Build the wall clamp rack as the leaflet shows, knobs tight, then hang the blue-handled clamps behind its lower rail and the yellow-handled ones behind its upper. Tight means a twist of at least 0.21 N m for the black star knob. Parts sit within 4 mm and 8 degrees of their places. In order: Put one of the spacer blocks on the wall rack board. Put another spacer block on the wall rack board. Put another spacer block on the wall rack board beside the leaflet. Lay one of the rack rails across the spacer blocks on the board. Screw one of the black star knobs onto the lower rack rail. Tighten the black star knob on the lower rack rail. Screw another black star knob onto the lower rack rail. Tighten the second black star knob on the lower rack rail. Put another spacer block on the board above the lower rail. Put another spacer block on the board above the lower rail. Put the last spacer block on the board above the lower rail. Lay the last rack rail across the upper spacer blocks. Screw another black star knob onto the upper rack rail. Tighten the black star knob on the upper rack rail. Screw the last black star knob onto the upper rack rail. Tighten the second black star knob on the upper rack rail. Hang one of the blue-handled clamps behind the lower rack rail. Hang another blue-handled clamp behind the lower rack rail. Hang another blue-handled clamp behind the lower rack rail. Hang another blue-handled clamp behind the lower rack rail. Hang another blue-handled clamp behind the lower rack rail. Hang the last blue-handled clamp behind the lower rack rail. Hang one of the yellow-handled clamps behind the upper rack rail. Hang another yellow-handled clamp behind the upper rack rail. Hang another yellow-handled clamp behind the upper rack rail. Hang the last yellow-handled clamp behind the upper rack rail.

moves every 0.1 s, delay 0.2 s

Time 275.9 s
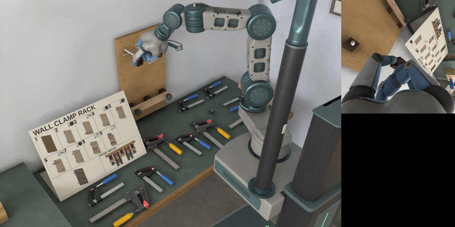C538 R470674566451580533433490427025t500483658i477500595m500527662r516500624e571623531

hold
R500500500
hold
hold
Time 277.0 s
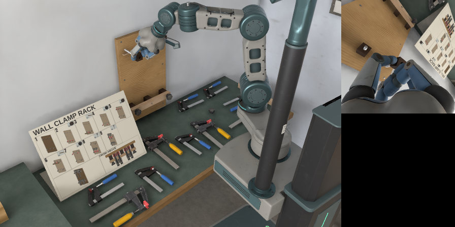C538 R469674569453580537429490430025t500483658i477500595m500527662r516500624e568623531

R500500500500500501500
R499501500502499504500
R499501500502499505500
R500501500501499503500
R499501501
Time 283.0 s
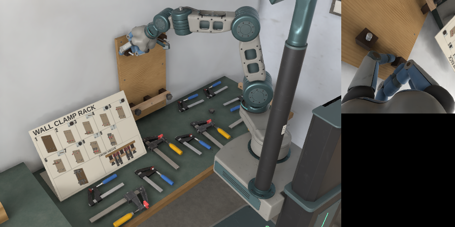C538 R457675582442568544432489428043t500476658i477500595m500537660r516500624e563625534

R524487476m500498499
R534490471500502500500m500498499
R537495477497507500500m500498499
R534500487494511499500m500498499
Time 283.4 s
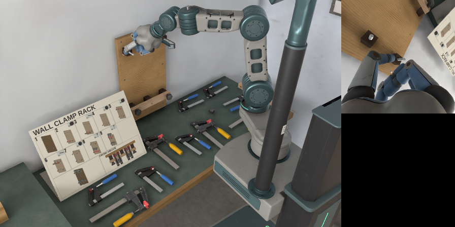C538 R466670573442568545431489428041t500476658i477500595m500535659r516500624e573623531

R521503495495509499500m500498499
hold
Rm500499499
hold
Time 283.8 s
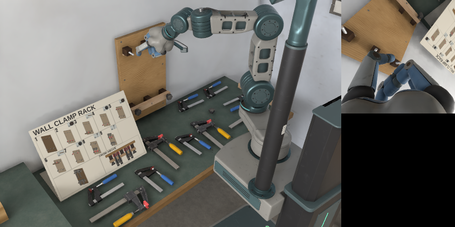C538 R476670569447570547424485437039t500476658i477500595m500533658r516500624e579622530

hold
hold
R519504503496507500500t500487500i536500553m500505500r460500530
R539508506493514500500t500486500i558500561m500506500r454500531
R550511511492516500500t500488500
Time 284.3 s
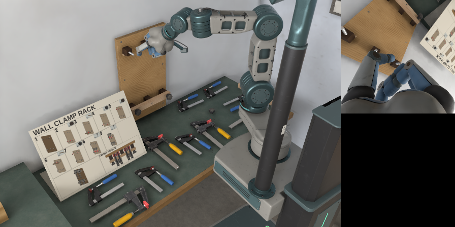C538 R476671570448571547423485438039t500475658i477500596m500533657r515500625e580622531

R549513514491516500500i545500530r474500508
R548514517491516500500i522500508
R547514518492515500500i510500503
R546515520492515499500
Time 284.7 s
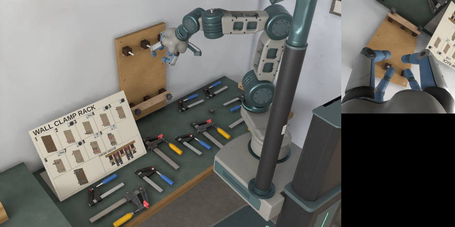C538 R497676574458576549411477460058t500461658i531500655m500538657r468500656e593623531

R545516521492515499500
R544517521492515500500
R543517521492516500500e518498494
R542517522493517500500
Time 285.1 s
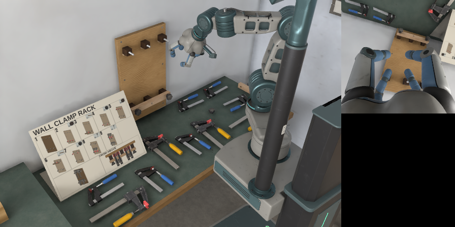C538 R517682583469582548405474483058t500461658i538500657m500539657r461500657e604624529

R540516522495518501500
R539517523496519502500
R540518524496519502500
R540519524496518501500
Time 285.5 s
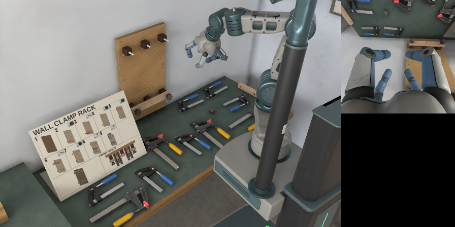C538 R535690592480586547405472510058t500461658i538500658m500539657r461500657e609623527

R539518524497518501500
R539519523497518502500
R539520524497518502500
R538521524496519502500
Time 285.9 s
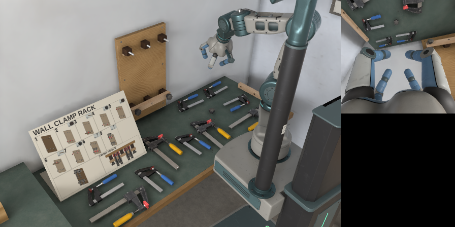C538 R552698602491588546412471537058t500461658i538500658m500539657r461500657e609623525

R537522524496519501500
R537523523497518501500
R538523523497518502500
R537524522497519502500
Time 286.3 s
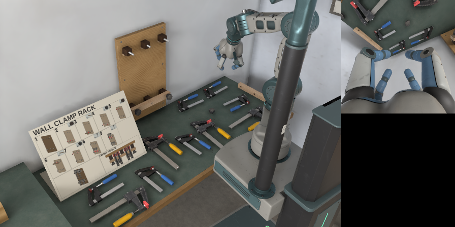C538 R569708612501591542427472562058t500461658i538500658m500539657r461500657e605622530

R536525522497519502500
R535525521497518501500
R534525521497518501500
R533527520496518502500e500511532
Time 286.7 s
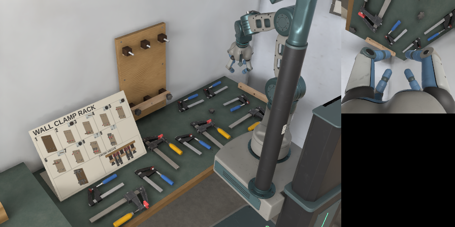C538 R587720622510593535450474583058t500461658i538500658m500539657r461500657e602624541

R533528519497518502500e503513533
R534530518497518501500
R532532517497517501500
R530537516498515502500
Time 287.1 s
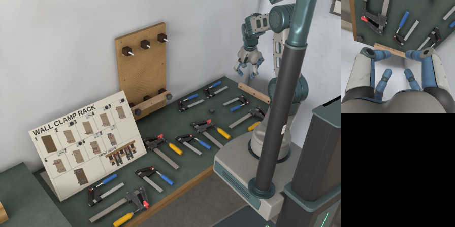C538 R600730629515595527472478593058t500461658i538500658m500539657r461500657e603629555

R530540514499513502500
R529542511499512502500
R526542509499511501500
R520535507499509501500
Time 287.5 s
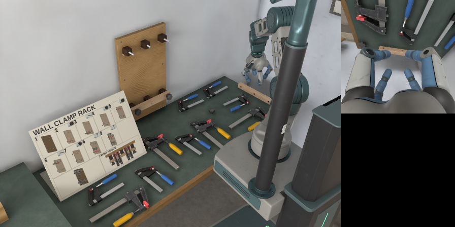C538 R614747635518596520494481598058t500461658i538500658m500539657r461500657e606638570

R513525505499506501500
R506512503500503501500
R502504501501501500500
hold
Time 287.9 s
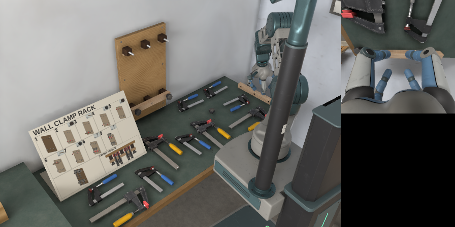C538 R621760638518597515506484598058t500461658i538500658m500539657r461500657e608646577

hold
hold
R501506501
R502513502
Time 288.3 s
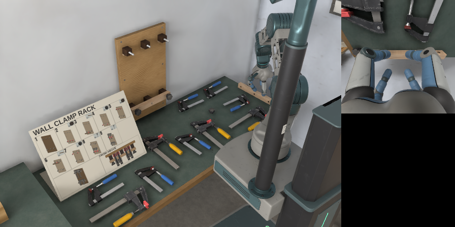C538 R622761638519597516507483598058t500461658i538500658m500539657r461500657e608646577

R504521503
R505526503
R505524503
R503518502
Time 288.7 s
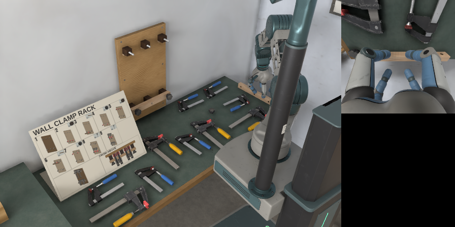C538 R623767639519597516507483598058t500461658i538500658m500539657r461500657e609651582

R501509501
hold
hold
hold
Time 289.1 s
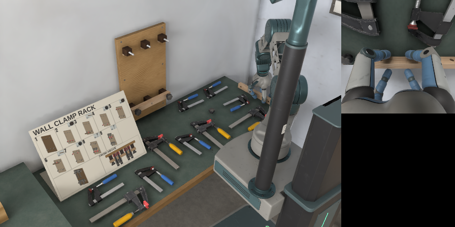C538 R624774640519597516507483598058t500461658i538500658m500539657r461500657e609655584

Rt500506500i495500500m500495500r505500500
hold
Rt500506500i495500500m500495500r505500500
Rt500506500i495500500m500495500r505500500
Rt500506500i495500500m500495500r505500500
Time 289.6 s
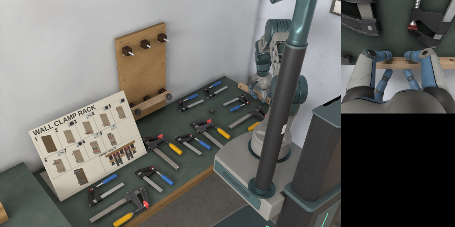C538 R624774640519597516507483598048t500467658i534500658m500534657r466500657e609655584

Rt500506500i495500500m500495500r505500500
Rt500506500i495500500m500495500r505500500
Rt500506500i495500500m500495500r505500500
Rt500501500i495500500m500499500r505500500
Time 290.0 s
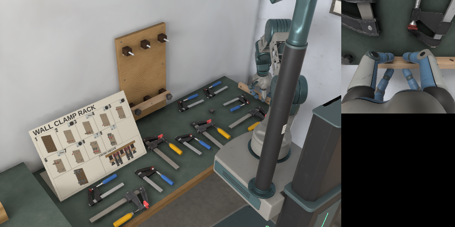C538 R624774640519597516507483598036t500474658i528500658m500529658r471500657e609655584

Rt500500499i495500500r499500500
Rt500503499i499500500m500498499r502500499
Rt500509497i492500496m500490496r510500496
Rt500513494i485500492m500482492r519500492
Rt500516493i479500489m500477489r523500489
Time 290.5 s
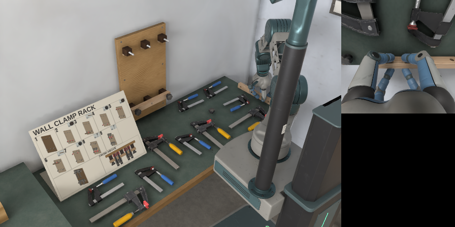C538 R624773640519597516507483598032t500476658i525500658m500528657r473500658e609655584

Rm500479490
Rt500514494i481500491m500480491
hold
hold
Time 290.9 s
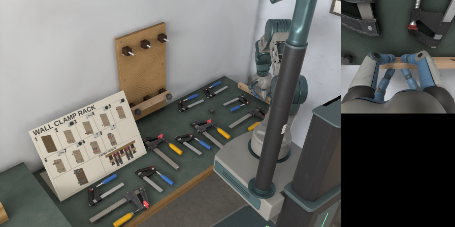C538 R624774640519597516507483598028t500478657i523500656m500525657r475500657e609655584

R500497500
R500494500
R499488499
R498481498
R495468496499497500500
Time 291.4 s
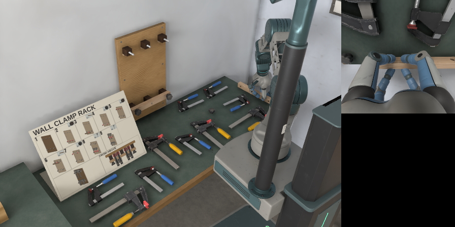C538 R624772640519597516507483598028t500478657i523500656m500525657r475500657e609653583

R491457493499495501500
R486453488499492501500e501471470
R481455484498489501500
R477458481498488502500
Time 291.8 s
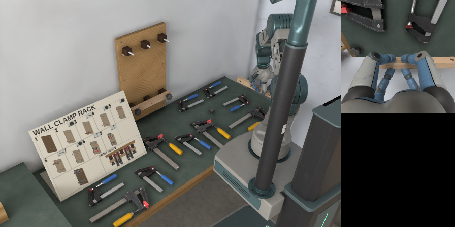C538 R621757638517597516502483599028t500478657i522500656m500525657r475500657e609642573

R474461480497488502500
R473463478497488501500
R472464477498488501500
R470465476498487501500
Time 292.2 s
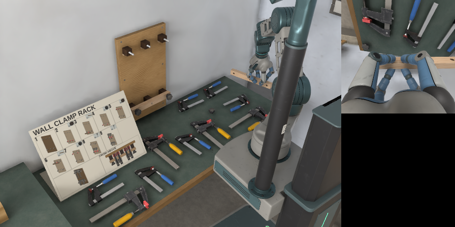C538 R611739630512598516484486598028t500478657i522500656m500525657r475500657e607632560

R469465477498486501500
R468465479498485501500
R467466481499485501500
R465466482499485500500
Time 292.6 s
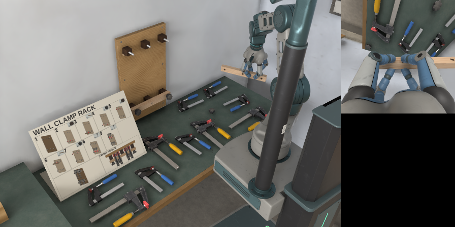C538 R598724620508598517466487593028t500478657i522500656m500525657r475500657e606625546

R464466483499484500500
R463467485499484500500
R463468485499485500500
R461469486499485500500
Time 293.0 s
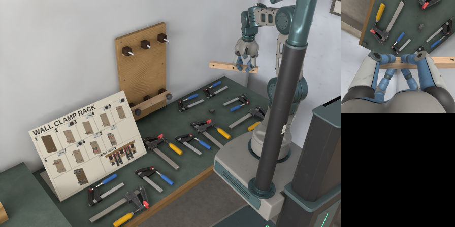C538 R583710612504598518445487583028t500478657i522500656m500525657r475500657e604623536

R460470486499485500500m499481491
R460471486500485500500m499481491
R459472486500484501500m499481491
R458473487500484501500m499481491
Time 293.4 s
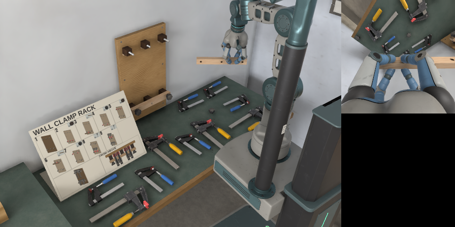C538 R565695606500598518427488567028t500478657i522500656m500525657r475500657e601622533

R457475487499484500500m499481491
R456478487499484500500m498481491
R455481487500485500500m498481491
R455483487500486500500m498481491
